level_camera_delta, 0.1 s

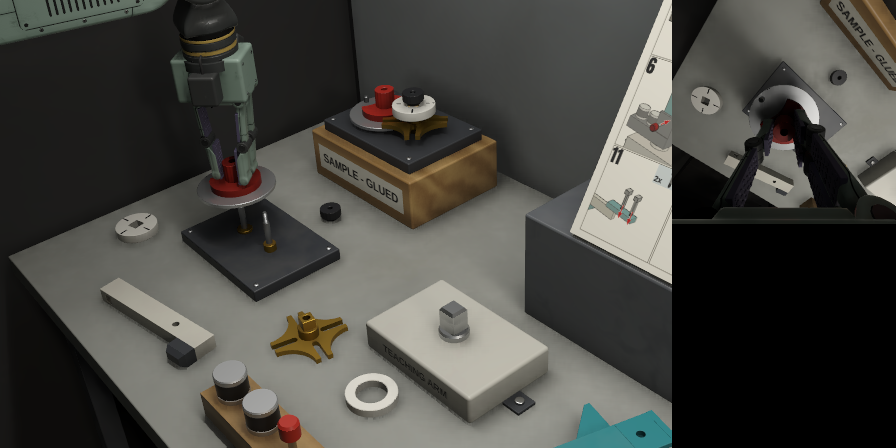R -184 549 1005, 0 100 0, 98 0 -20, 24. Base. Camera 664, -6 54 84, 99 10 0

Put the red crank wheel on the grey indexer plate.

R500514499500490500490
